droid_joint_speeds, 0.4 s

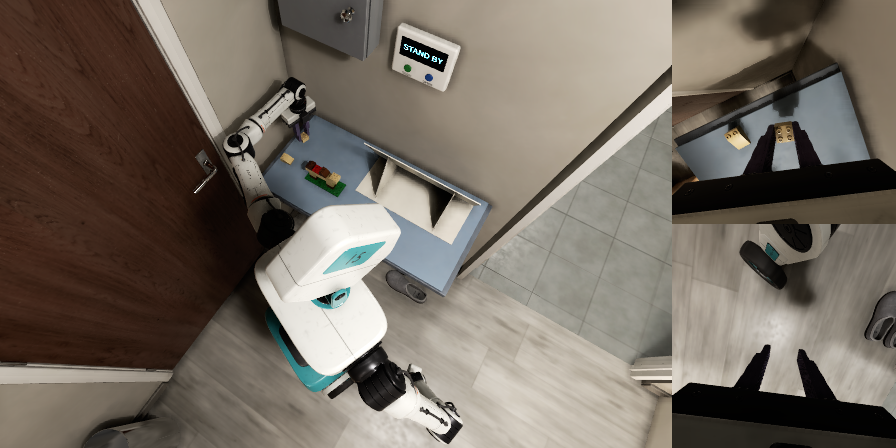R joints 25 41 -107 65 -145 23 -49, 190 -340 440, 0 0 -100, 87 50 0, 50. L joints 63 84 -63 66 87 -88 -103, 378 663 927, 0 1 -100, 99 10 0, 31. Torso joints 383. Base. Camera -14 -182 2128, 21 34 -92, 82 -57 -2

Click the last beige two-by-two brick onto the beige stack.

[0.00, 0.00, 0.00, 0.00, 0.00, 0.00, 0.00, 0.61, 0.11, 0.11, 0.15, 0.62, 0.01, -0.29, 0.66, 1.00, 0.000, 0.000, 0.000, 0.000]
